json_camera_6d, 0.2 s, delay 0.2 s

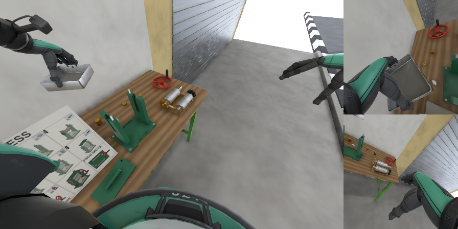R 414 -86 369, -18 51 84, -54 -77 35, 96, tips 15 -12 123, 21 106 124, 4 106 125, -13 107 122, -28 104 102. L -394 -152 437, -1 65 76, 13 76 -64, 96, tips 15 20 118, 21 -116 117, 4 -116 120, -12 -116 116, -28 -109 99. Base. Head 10 48. Camera 573, -1 -64 -77
{"right": {"position": [0.414, -0.086, 0.369], "rotation": [-0.822, 0.395, -0.410, -0.541, -0.767, 0.346], "gripper": 0.096, "thumb": [0.015, -0.012, 0.123], "index": [0.021, 0.106, 0.124], "middle": [0.004, 0.106, 0.125], "ring": [-0.013, 0.107, 0.122], "little": [-0.028, 0.104, 0.102]}, "left": {"position": [-0.394, -0.152, 0.437], "rotation": [0.991, -0.096, 0.088, 0.130, 0.756, -0.641], "gripper": 0.096, "thumb": [0.015, 0.020, 0.118], "index": [0.021, -0.116, 0.117], "middle": [0.004, -0.116, 0.120], "ring": [-0.012, -0.116, 0.116], "little": [-0.028, -0.109, 0.099]}, "base": [0.000, 0.000, 0.000], "head": [0.174, 0.839]}

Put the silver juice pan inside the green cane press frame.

{"right": {"position": [0.414, -0.086, 0.369], "rotation": [-0.822, 0.394, -0.411, -0.541, -0.767, 0.345], "gripper": 0.096, "thumb": [0.015, -0.012, 0.123], "index": [0.021, 0.106, 0.124], "middle": [0.004, 0.106, 0.125], "ring": [-0.013, 0.107, 0.122], "little": [-0.028, 0.104, 0.102]}, "left": {"position": [-0.306, -0.162, 0.443], "rotation": [0.990, 0.108, -0.089, -0.140, 0.759, -0.635], "gripper": 0.096, "thumb": [0.014, -0.005, 0.124], "index": [0.020, -0.106, 0.121], "middle": [0.005, -0.106, 0.122], "ring": [-0.011, -0.110, 0.118], "little": [-0.028, -0.109, 0.099]}, "base": [0.000, 0.000, 0.000], "head": [0.174, 0.839]}
